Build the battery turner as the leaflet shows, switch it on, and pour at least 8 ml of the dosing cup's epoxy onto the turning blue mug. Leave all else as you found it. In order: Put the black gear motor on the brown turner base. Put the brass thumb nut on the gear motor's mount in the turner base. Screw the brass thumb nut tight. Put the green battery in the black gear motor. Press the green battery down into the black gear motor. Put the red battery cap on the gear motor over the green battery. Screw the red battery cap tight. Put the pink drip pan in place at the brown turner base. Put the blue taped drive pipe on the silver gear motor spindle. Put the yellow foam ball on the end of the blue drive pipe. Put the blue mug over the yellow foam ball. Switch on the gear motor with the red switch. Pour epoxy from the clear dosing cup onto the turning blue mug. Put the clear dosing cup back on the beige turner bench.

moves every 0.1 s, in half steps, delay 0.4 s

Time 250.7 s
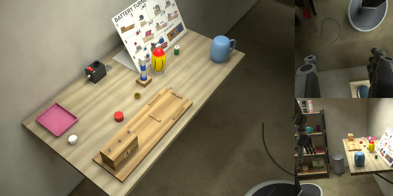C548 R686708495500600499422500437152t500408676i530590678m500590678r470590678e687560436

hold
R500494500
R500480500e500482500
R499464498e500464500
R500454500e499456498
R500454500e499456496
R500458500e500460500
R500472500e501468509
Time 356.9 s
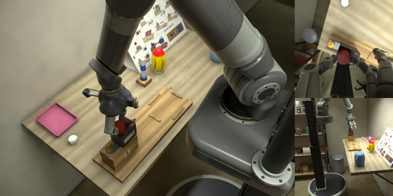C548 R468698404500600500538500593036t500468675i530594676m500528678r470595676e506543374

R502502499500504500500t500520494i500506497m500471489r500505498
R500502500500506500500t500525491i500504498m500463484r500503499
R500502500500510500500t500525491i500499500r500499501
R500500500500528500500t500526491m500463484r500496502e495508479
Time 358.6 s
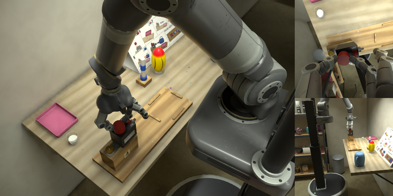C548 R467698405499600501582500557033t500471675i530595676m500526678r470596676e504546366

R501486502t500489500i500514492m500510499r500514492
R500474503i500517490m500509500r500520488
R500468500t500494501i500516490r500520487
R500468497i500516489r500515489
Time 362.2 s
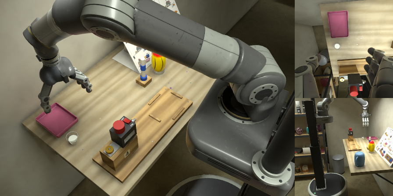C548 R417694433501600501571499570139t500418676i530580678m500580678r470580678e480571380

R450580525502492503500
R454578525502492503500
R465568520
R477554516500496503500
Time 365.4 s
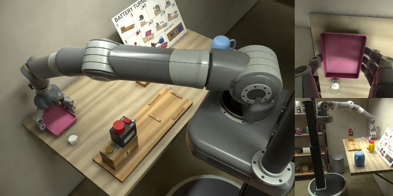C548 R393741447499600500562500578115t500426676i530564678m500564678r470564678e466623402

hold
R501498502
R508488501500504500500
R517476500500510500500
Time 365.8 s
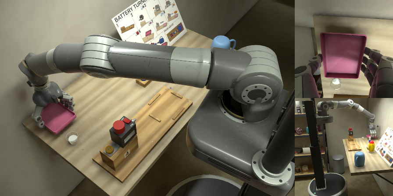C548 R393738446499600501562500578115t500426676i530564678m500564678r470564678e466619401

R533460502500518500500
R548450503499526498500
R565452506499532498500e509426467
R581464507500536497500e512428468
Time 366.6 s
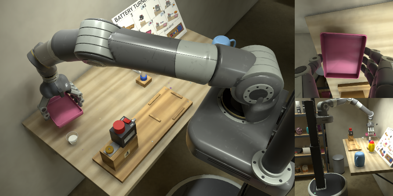C548 R406727448499600500579500562115t500426676i530564678m500564678r470564678e467603396

R601500512500536497500
R600502511499534498500
R601502512499536498500
R604500513499536498500
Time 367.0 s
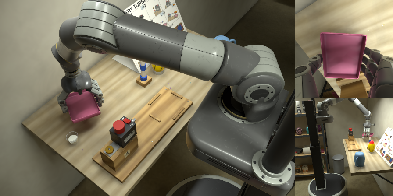C548 R428725450499600500593500538115t500426676i530564678m500564678r470564678e471589392

R604500513502536499500
R602500514502536499500
R601502512499536498500
R600504511499534498500
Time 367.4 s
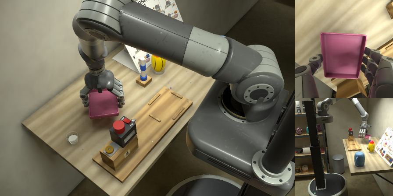C548 R450725453500600500599500511115t500426676i530564678m500564678r470564678e474581394

R602506509499534498500
R602508507499536498500
R601512508499536498500
R597514510500534497500
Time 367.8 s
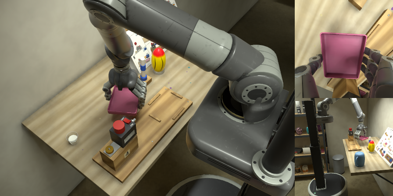C548 R473725456500600500599500483115t500426676i530564678m500564678r470564678e478575400

R592518509499532498500
R585522509500530500500e512518552
R566526507500524500500
R547524504502516499500
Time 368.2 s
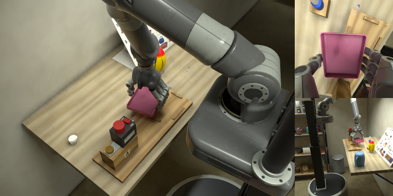C548 R495728458500600500590500457115t500426676i530564678m500564678r470564678e483572411

R523518501502508499500
R507514500
hold
hold
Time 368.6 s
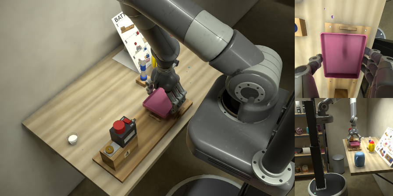C548 R512733460500600500580500439115t500426676i530564678m500564678r470564678e485576422

hold
R500500500
R499502498
R500508497
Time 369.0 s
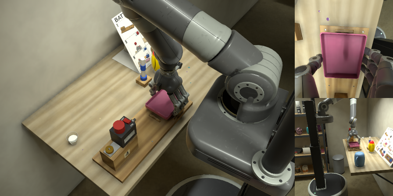C548 R513735460501600500578500438115t500426676i530564678m500564678r470564678e485579424

R502512499498500501500
R500516500
R498518501
R500516500
R499510498
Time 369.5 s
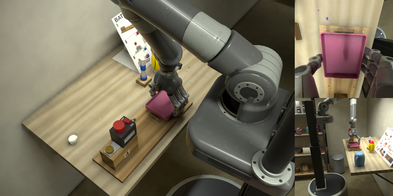C548 R514736459501600500578500438115t500426676i530564678m500564678r470564678e484580424

R500504500
hold
hold
Rt500508501i500495500m500496500r500496500
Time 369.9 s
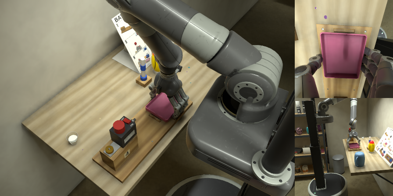C548 R514740460500600500578499438115t500426676i530564678m500564678r470564678e483583426

R500498500t500501500i500500501m500500501r500500501
Rt500499500i500502500m500502500r500502500
Rt500497500i500503500m500503500r500503500
Rt500496500i500503500m500503500r500503500
R500498500t500493500i500509500m500509500r500509500
R500488500t500492500i500514500m500514500r500513500
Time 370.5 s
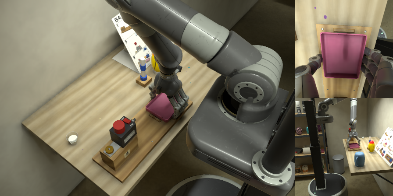C548 R514740459501600500578499438116t500425676i530565678m500565678r470565678e483584426

R500476500i500513500m500513500r500513500
R500458500r500508500
R500448500
R498456501t500501501
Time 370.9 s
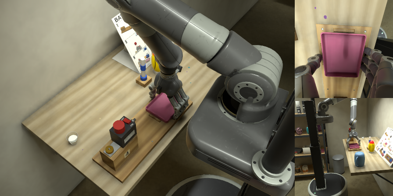C548 R514740459500600500578500438125t500421675i530569678m500569678r470569678e483583426

R500472500
R500486500t500501500m500499500
hold
hold
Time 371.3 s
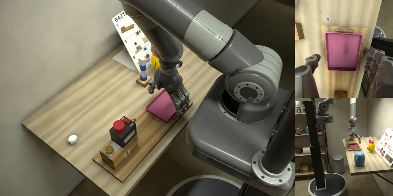C548 R513731460500600500578500438144t500415675i530582678m500582678r470582678e487575423

hold
R500496500499498498500t500508500i500492500m500492500r500492500
R498492501497492495500t500512500i500488500m500489500r500489500
R497486502491484491500i500489500m500489500r500489500
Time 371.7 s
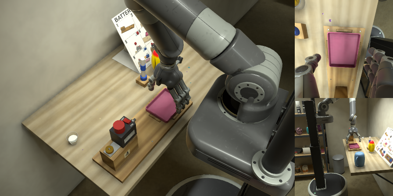C548 R513727460500600500578500438142t500416676i530582678m500581678r470582678e488571422

R495480503489478488500t500507500i500489500m500489500r500489500
R493476505487474485500t500505500i500489500m500489500r500489500
R492474503484474484500t500505500i500489500m500489500r500489500
R493472505483472483500t500506500i500489500m500489500r500489500
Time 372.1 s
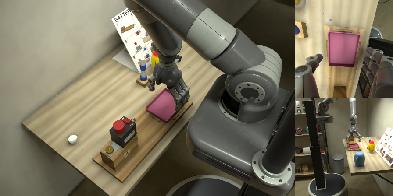C548 R513726460503600498581497441125t500425676i530573678m500573678r470574678e488571421

R495470506485470481500t500508500i500488500m500489500r500489500
R495472503486470483500t500509500i500488500m500489500r500489500
R494474502486472483500t500510500i500488500m500488500r500489500
R493474505484472484500t500510500i500488500m500488500r500488500
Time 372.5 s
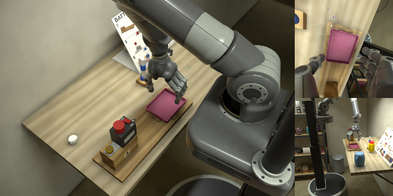C548 R512721460515598489589482459106t500431676i530561678m500560678r470561678e485572414

R492472506484472484500t500510500i500488500m500488500r500488500
R492474506485472481500t500510500i500490500m500495500r500489500
R492476506485472481500t500511500i500495500m500495500r500495500
R486484508484470484500t500511500i500496500m500496500r500496500
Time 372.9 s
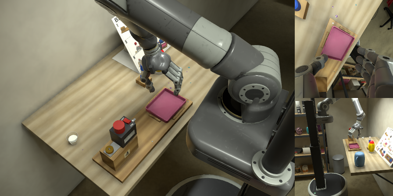C548 R511714461530594483593467483084t500440676i530547678m500547678r470548678e481575409

R481492511484470484500t500512500i500498500
R478498513485472481500t500501500i500498500m500498500
R474500516486472483500t500505499i500496499m500496499r500496499
R473502517484472484500t500501500i500499500m500499500r500499500
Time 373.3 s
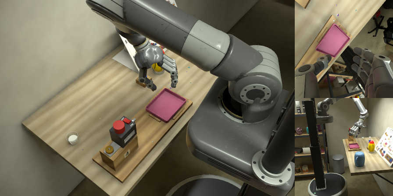C548 R509708462546587481589455507064t500451676i530537678m500539678r470537678e478577406

R475502517484472484500t500507498i500498499m500497499r500497499
R477502519486472483500t500503500i500502500m500501500r500501500
R473504517486472483500t500503500i500499500m500499500r500499500
R473502517484472484500i500502500m500501500r500501500
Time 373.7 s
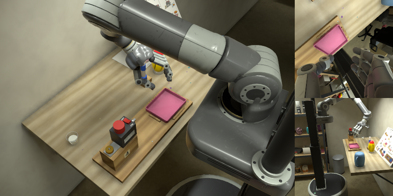C548 R504708465560578484578447532054t500458676i530534678m500535678r470535678e475584406

R475502517484470484500r500501500
R477502516484470484500t500501500
R476502514486472483500
R474502516486472483500
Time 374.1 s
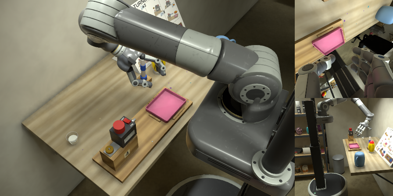C548 R499708469572568489562443554049t500462676i530534678m500534678r470534678e472593407

R474504516486472483500
R476502514486470483500
R478502513484470484500
R478502513484472484500
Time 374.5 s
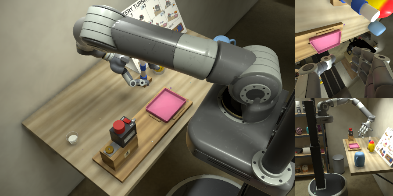C548 R494708473582558499541444572049t500462676i530535678m500535678r470535678e470601407

R479504515486472483500
R479506515486470483500
R478508513487470485500
R479514512487472485500
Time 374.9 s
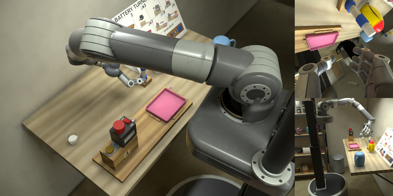C548 R488708476587548512516450585049t500462676i530535678m500535678r470535678e468609406

R482518513484472484500
R485520513484470484500
R484520511486470483500
R482520510486470483500
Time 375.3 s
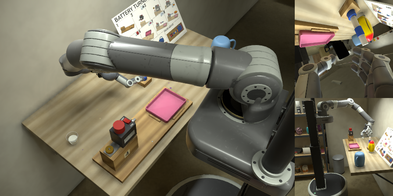C548 R484710479588539526491459591049t500462676i530535678m500535678r470535678e467616403

R482520510485470486500
R484520511485470486500
R484520511486470483500
R484520511486472483500
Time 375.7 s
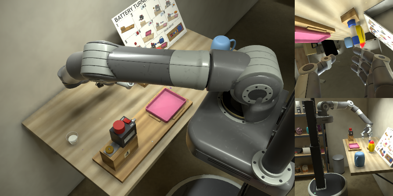C548 R480714482585532541467473590049t500462676i530535678m500535678r470535678e466622400

R486520512487474485500
R492516513489478488500
R500514514491482491500
R504510512495490496500
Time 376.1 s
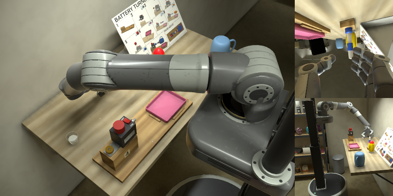C548 R476718485578528556445489583049t500462676i530535678m500535678r470535678e465627396

R506506508497496500500
hold
hold
hold
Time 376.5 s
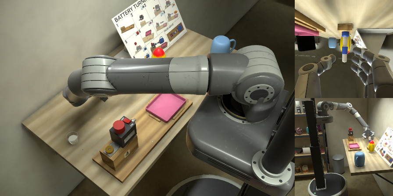C548 R475722488571526565433500574049t500462676i530535678m500535678r470535678e465629393

R506500505
R512502514
R520504522
R527508528
R532512531500498500500
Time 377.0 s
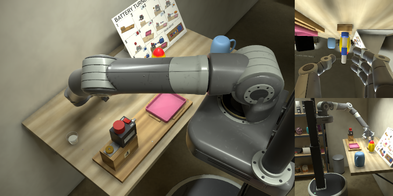C548 R476722489571526566432500573049t500462676i530535678m500535678r470535678e465629393

R533512533
R531510530
R527508525500500500500t500504500i500497500m500496500r500496500
R520506518t500512500i500489500m500489500r500488500
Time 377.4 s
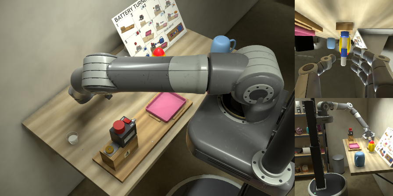C548 R480723493571526565432501573049t500462676i530535678m500535678r470535678e466629396

R511502509i500489500m500489500
R505500504t500512500i500489500m500489500r500488500
R501500502t500512500i500489500m500488500r500488500
Rt500502500i500501500m500500501r500499500
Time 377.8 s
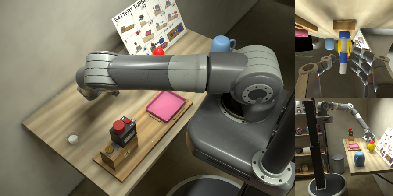C548 R487725500571526566432501573048t500463676i530535678m500534678r470534678e466631400

Rt500506498i500497499m500497499r500497499
Rt500515494i500494498m500492497r500495498
R500498500t500523490i500487496m500487495r500488496
R500490500t500522490m500486495
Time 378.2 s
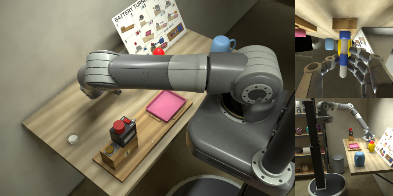C548 R488726501570526566432501573022t500476676i530522678m500521678r470520678e466631401

R500480500t500521491i500486496m500484495r500491497
R500468500i500486495m500483494
R500458500
R501462502
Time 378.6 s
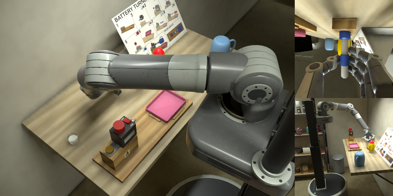C548 R488726501570526566431501573017t500481674i530520677m500521678r470515677e466631401

R500476500
R500488500
hold
hold
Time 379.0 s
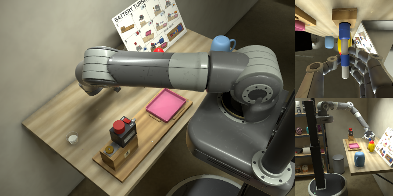C548 R488719501570526566431500573015t500482674i530520677m500521678r470513676e466625399

hold
R501498494497500502500
R502494486492500506500
R507488475485502513500
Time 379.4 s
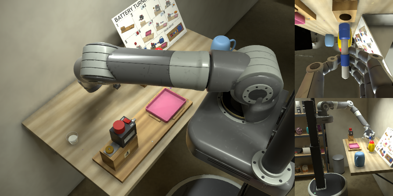C548 R488716501570526566431501573015t500482674i530520677m500521678r470513676e466623398

R510482466479502519500
R513480459474502523500
R514480454471502525500
R514478454471502525500t500519492i500485495r500494498e539380529
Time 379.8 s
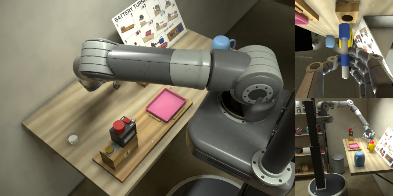C548 R488715499570531565431502573015t500482674i530520677m500521678r470513676e466619398

R512480455471504525500e548386534
R511484456469504526500e551400535
R512490458470504523500e555410540
R516494457470504523500e559420546
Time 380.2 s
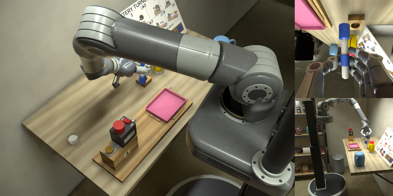C548 R491712490562555556432504573015t500482674i530520677m500521678r470513676e469597399

R519496457468502525500
R517496459469502526500
R516496457471504525500
R515498455470504523500
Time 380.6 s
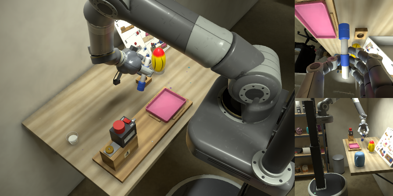C548 R493709479551576541432507573015t500482674i530519678m500521678r470513676e480575406

R513500456468502525500
R516504460469502526500
R517506461469504526500
R516512460468504525500e580488569
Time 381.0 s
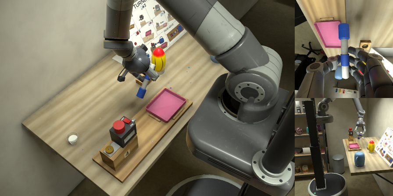C548 R496709469536591522431510572015t500482674i530519678m500521678r470513676e494560416

R514516461468502525500e570498566
R513518459469502526500e569506567
R513516459469502526500e572514569
R511516460470502523500e576522571
